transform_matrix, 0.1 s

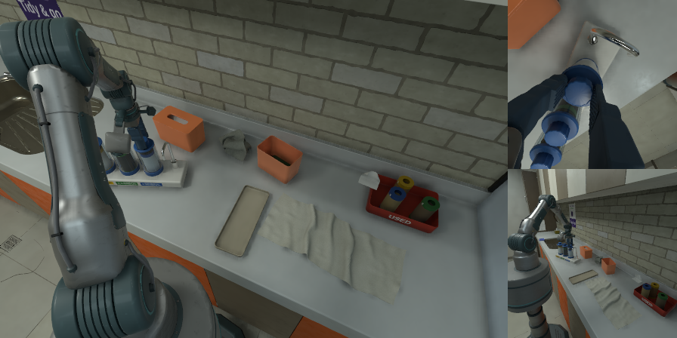R 437 450 205, 0 -1 -100, -77 -64 0, 40. Base. Camera 49 -263 901, 56 33 -76, 53 -85 1
matrix: 0.644 -0.765 0.000 0.437 -0.765 -0.644 -0.007 0.450 0.005 0.005 -1.000 0.205; gripper: 0.040
base: 0.000 0.000 0.000

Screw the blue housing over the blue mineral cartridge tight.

matrix: 0.416 -0.909 -0.001 0.434 -0.909 -0.416 0.005 0.455 -0.005 -0.001 -1.000 0.206; gripper: 0.031
